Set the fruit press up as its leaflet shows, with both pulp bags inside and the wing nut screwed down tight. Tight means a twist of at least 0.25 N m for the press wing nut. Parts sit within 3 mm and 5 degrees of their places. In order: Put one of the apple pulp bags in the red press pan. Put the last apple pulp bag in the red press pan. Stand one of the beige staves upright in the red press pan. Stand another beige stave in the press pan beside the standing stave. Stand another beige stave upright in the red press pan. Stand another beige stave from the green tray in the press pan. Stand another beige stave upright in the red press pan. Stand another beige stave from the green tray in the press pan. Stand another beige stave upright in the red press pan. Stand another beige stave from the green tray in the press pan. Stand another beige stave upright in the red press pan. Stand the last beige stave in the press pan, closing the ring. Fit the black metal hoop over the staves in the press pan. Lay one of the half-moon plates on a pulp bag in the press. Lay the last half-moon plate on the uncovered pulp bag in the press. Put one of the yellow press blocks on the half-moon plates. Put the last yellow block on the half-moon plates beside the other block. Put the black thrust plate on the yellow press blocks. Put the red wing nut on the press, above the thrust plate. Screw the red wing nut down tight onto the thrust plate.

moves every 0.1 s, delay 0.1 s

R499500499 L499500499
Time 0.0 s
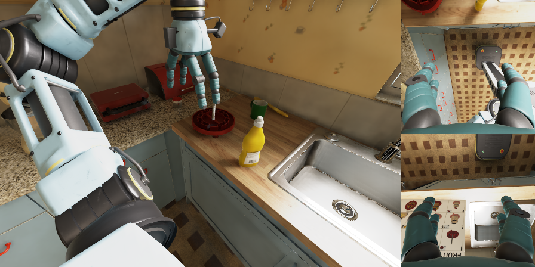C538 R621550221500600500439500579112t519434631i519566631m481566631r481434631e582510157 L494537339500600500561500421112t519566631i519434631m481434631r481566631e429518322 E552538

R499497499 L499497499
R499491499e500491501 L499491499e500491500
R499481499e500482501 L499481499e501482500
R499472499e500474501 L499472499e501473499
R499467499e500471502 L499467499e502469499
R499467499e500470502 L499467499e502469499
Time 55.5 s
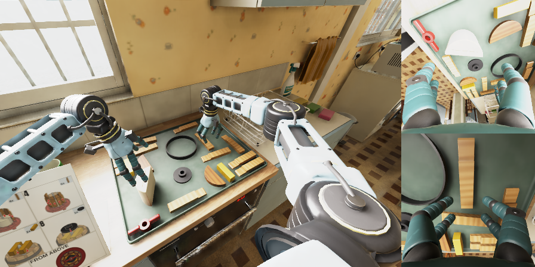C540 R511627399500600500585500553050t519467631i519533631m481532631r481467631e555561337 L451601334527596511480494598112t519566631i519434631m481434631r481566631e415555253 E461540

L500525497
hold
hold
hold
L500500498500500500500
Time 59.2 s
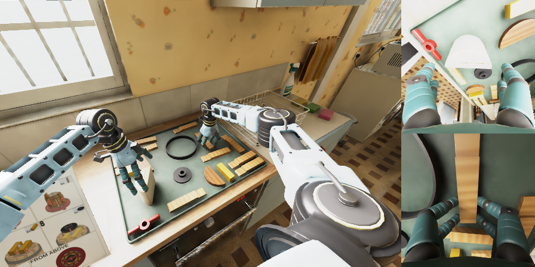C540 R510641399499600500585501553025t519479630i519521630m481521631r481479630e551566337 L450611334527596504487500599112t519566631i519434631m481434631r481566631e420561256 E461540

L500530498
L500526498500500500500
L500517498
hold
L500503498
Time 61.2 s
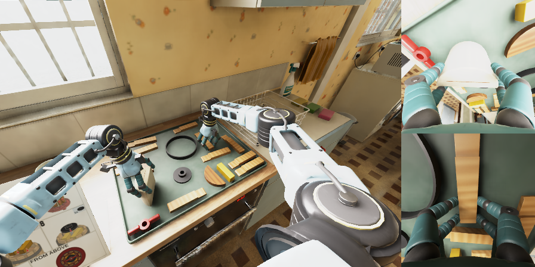C540 R510641399499600500585501553025t519479630i519521630m481521631r481479630e551566337 L450623334527596503487500599078t519546631i519452632m481456633r481561633e421566256 E461540

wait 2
R500492498 L499493498
R500482497 L499483498
R498468492499496501500 L499466497
R495456483498491503500 L499450493
R491449468495481507500 L496437482
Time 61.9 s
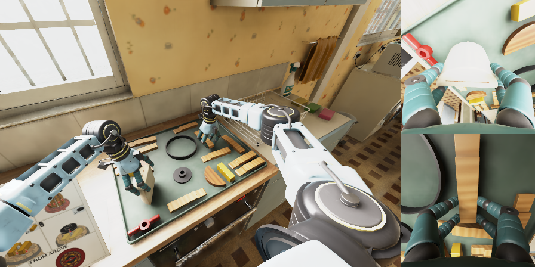C540 R510635398499600499584501554025t519479630i519521630m481521631r481479630e554564336 L450617333527596503488500599078t519545631i519451632m481456632r481559633e421564255 E461540

R487446454493471512500 L492431471t499475498r500459502
R483445442493463516500 L487427460
R481444436493459519500 L484426453
R480443433494457521500t500521491 L483426450
R480443432495457522500 L483426448
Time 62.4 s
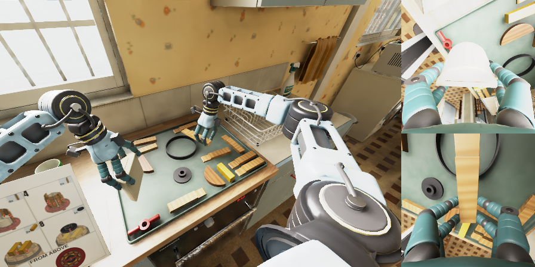C540 R503614380484598489553518583025t519479630i519521630m481521631r481479630e567558334 L446590322527596504487499599078t519544631i519451632m481456632r481558633e409554249 E461540

R480444432497458524500 L483426448
R480444432498458525500 L483427447e479465470
R480443432500459527500 L482432443i501544493m501528497r501461502e478460461
R480443432502460528500 L480440436e477463454
R480443432504462530500 L476455428e474473443
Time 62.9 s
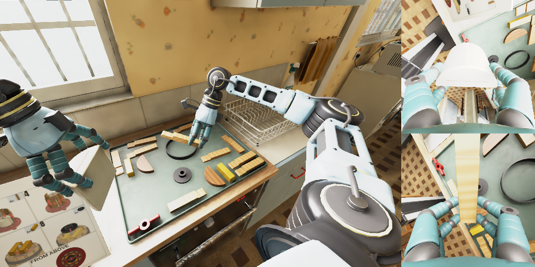C540 R495593353464589472492527596025t519479630i519521630m481521631r481479630e578555328 L440563301527596504487499599077t519544631i519450632m481457632r481558633e398542236 E461540

R480445433505464530500 L474471420e473483433
R482450439505468528500 L472484416e474495427
R484457448505473525500 L472492415e478505425
R488468460504480520500 L473496418e484511427
R492477472503486514500 L475498425i501544493m501525498r501463502
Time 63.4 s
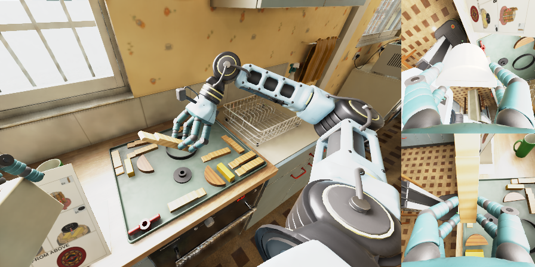C540 R487573330449576459444507583025t519479630i519521630m481521631r481479630e584553326 L429553271527596505487499599077t520543632i519450632m481459632r481557633e387535210 E461540

R496487484501492509500 L481499440
R498493492 L487499457
L493499475
Li501544493m501525498r501463502
Li501544492m501524497r501463501
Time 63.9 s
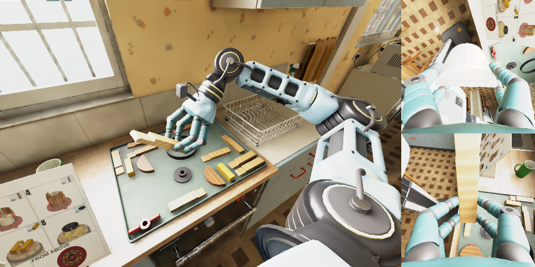C540 R485568325445571455436500577025t519479630i519521630m481521631r481479630e585553325 L423553252528596504487499599077t520543632i519450632m481459633r481557634e385540189 E461540

Li501544492m501524497r501464501
Li501544492m501524497r501464501
Li501545493m501524498r502464502
Li501545493m501524498r502465502
Li501545493m502524498r502465502
R502500499 L501499499i502545493m502524498r502465502
Li502545492m502524497r502465501
R502500499 Li502545492m502524497r502465501
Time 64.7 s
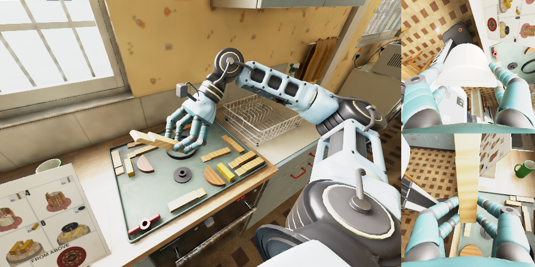C540 R486568325445571455436500577025t519479630i519521630m481521631r481479630e585553325 L423553251528596503487500599077t520543632i519450632m481460633r481557633e385540188 E461540

Li502545492m502524497r502465501
Li502545493m502524498r502466502
Li502545493m502524498r502466502
Li502545493m502524498r502466502
Li502545493m502524498r502466502 B500501500
Li502545492m502524497r502466502 B501504500
Li502545492m502524497r502466502 B501509500
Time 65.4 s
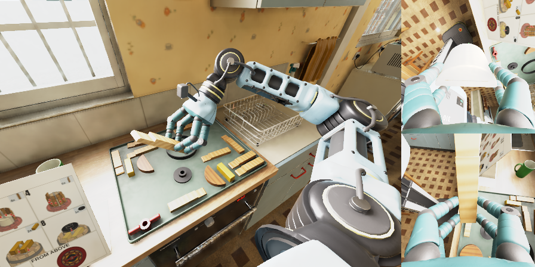C540 R486568325445571455436500577025t519479630i519521630m481521631r481479630e585553325 L423553251528596503487500599077t520543632i519450632m481460633r481556633e385540188 E461540

Li502545492m502524497r502466502 B502515499
L498499497i502545492m502524497r502467502 B503520499
Li502545492m502523497r503467502 B504525499
Li502545492m502523497r503467502 B504530499
Li502545492m502523497r503467502 B504534498
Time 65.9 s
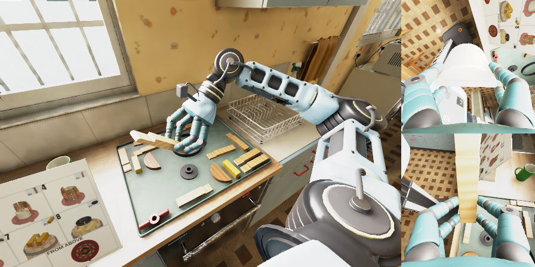C540 R486568325445571455436500577025t519479630i519521630m481521631r481479630e586553326 L423553251528596503487500599077t520543632i519450632m481460633r481556633e386540188 E461540

Li502545492m503523497r503467502 B505538498
Li502545492m503523497r503467502 B506543498
Li502546493m503523498r503467502 B507547498
Li503546493m503522498r503467502 B507551498
Li503546492m503522497r503467502 B507554498
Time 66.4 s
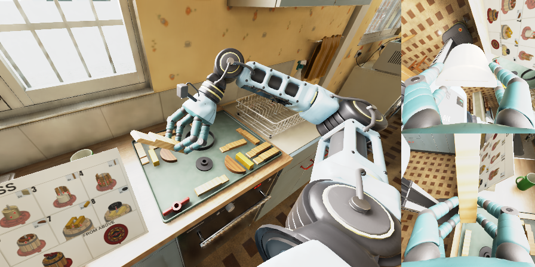C540 R486568325445571455436500577025t519479630i519521630m481521631r481479630e586553326 L423553251527596503487500599077t520543632i519450632m481461632r481556633e387540189 E461540

Li503546492m503523497r503468502 B508558497
Li503546492m503523497r503468502 B509561497
Li503546492m503522497r503468502 B509564497
Li503546492m503522497r503468502 B509566497
Li503546492m503522497r503468502 B509568497
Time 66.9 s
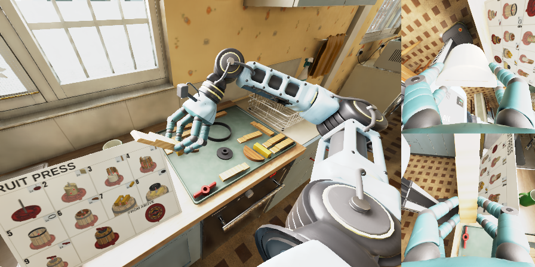C540 R486568325445571455436500577025t519479630i519521630m481521631r481479630e587553327 L423553251528596503487500599077t520543632i519450632m481461632r481556633e388540189 E461540

Li503546492m503522497r503468502 B510570497
Li503546492m503522497r503468502 B510571497
Li503546492m503522497r503468502 B510572496
Li503546492m503522497r504468502 B510573496
Li503546492m503522497r504469502 B510574497
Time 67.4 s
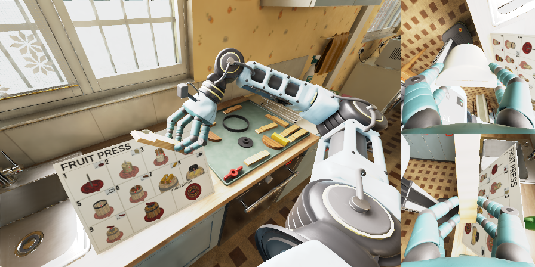C540 R486568325445571455436500577025t519479630i519521630m481521631r481479630e588553327 L423553251528596503487500599077t520543632i519450632m481461632r481556633e388540190 E461540

Li503546492m503521497r504469502 B510574497
Li503546492m503521497r504469502 B510573497
Li503546492m504521497r504469502 B510573496
Lt498477498i503546492m504521498r504469502 B510572497
Li503546492m504521498r504469502 B510570497
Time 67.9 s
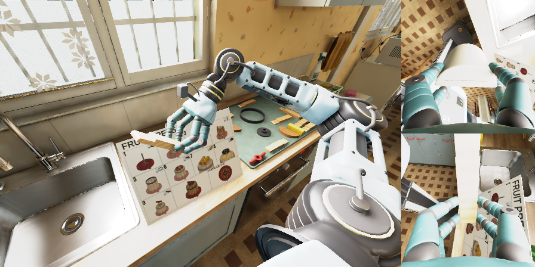C540 R486568325445571455436500577025t519479630i519521630m481521631r481479630e588553327 L423554251528596503487500599077t520543632i519450632m481461632r481556633e388540190 E461540

Li503546492m504521498r504469502 B510568497
Li503546492m504521498r504469502 B510567497
Li504546492m504521498r504469502 B509565497
Li504546492m504522498r504469502 B508562497
Li504546492m504522498r504469502 B508558497
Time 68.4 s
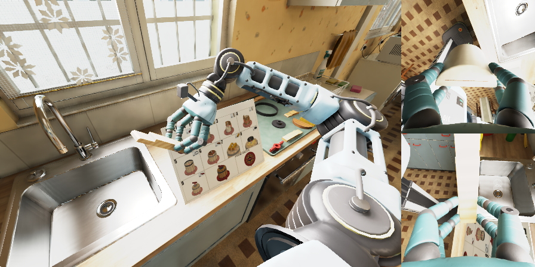C540 R486568325445571455436500577025t519479630i519521630m481521631r481479630e585553325 L423554251528596503487500599077t519543632i519450632m481461632r481556633e385540188 E461540

Li504546492m504522497r504469502 B508555497
Li504546492m504522497r504469502 B507552498
Li504546492m504522497r504469502 B506548498
Li504546492m504521498r504469502 B506544498
Li504546492m504521498r504469502 B506539498
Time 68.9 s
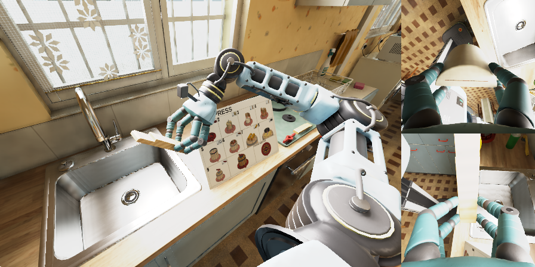C540 R486568325445571455436500577025t519479630i519521630m481521631r481479630e587553326 L423554251528596503487500599077t519543632i519450632m481461632r481556633e387540189 E461540

Rt499521492m500465480 Li504547492m504521498r504469502 B505535498
Li504547492m504521498r504469502 B504531499
Li504547492m504521497r504469502 B504526499
Li504547492m504521497r504469502 B503521499
Li504547492m504521497r504469502 B502516499
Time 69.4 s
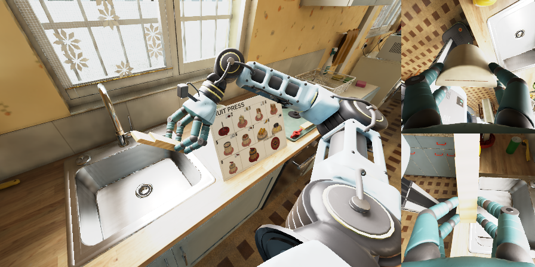C540 R486568325445571455436500577025t518479630i519520630m481521631r481479630e586553326 L423554251528596504487500599077t519543632i519450632m481461632r481556633e386540189 E461540

Li504547492m504521498r504469502 B501511499
Li504547492m504521498r504469502 B501506500
Li504547492m505521498r504469502
Li504547492m505521498r504469502
Li504547492m505521498r504469502
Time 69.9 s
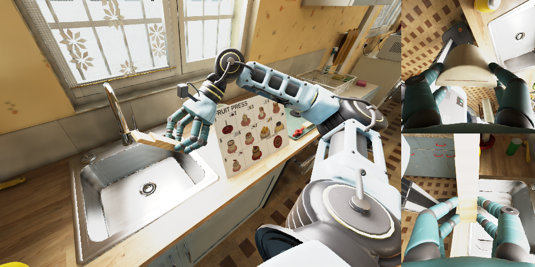C540 R486568325445571455436500577025t518479630i519520630m481521631r481479630e585553325 L423554251528596503487500599077t519543632i519450632m481461632r481556633e385540188 E461540

Li504547492m505521498r504469502
Li504547492m505521498r504469502
Li504547492m505521498r504469502
Li504547492m505521498r504469502
Li504547492m505521498r504469502
